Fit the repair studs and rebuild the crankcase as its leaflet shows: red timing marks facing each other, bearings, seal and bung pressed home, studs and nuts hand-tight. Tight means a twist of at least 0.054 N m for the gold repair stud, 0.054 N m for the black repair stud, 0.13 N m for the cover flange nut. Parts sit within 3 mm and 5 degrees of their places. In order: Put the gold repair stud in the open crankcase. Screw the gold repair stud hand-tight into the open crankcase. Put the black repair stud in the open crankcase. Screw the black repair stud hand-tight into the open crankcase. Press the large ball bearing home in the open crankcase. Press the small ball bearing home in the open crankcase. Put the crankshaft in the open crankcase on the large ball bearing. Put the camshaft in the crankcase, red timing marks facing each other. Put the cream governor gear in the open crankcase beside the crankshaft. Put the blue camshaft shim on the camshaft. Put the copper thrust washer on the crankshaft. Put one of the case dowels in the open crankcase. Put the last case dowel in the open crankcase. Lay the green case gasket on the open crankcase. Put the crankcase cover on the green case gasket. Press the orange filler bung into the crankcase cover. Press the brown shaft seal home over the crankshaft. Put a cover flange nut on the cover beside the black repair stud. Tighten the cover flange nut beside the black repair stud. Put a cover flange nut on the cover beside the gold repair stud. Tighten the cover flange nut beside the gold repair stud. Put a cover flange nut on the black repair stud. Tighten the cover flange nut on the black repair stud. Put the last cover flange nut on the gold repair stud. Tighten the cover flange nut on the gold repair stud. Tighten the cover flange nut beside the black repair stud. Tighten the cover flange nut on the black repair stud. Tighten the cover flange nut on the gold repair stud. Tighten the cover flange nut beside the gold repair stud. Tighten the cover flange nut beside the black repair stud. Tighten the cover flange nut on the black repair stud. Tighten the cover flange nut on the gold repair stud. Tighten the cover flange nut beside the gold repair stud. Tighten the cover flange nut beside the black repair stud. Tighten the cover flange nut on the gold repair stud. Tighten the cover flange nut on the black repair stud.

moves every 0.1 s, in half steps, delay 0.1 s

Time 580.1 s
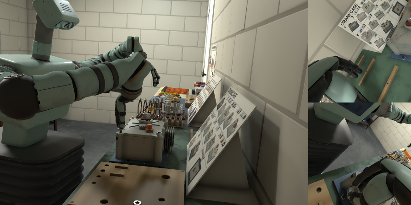C510 R479553460499600499460500592011t513526604i518550605m503550606e439524392 L495534573500600500410500544066t513500605i520421606m505422605e429516637

R485498579500448500500
R487502567500454500500
R489510551502464500500
R494514526502480500500
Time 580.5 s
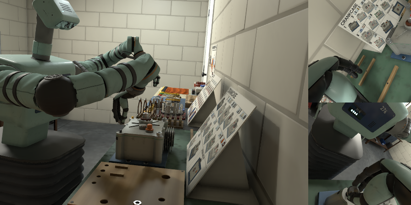C510 R477554474499600499433500574011t513526604i518550605m503550606e449524403 L495534573500600500410500544066t513500605i520421606m505422605e429516637

R496514506
hold
hold
R498498498
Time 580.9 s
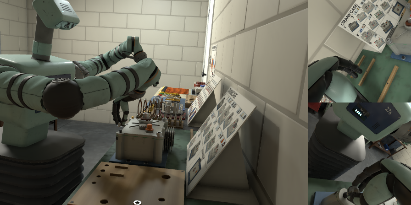C510 R477557476499600500429499570011t513526604i518550605m503550606e451526406 L495534573500600500410500544066t513500605i520421606m505422605e429516637

hold
hold
hold
hold
R496498496
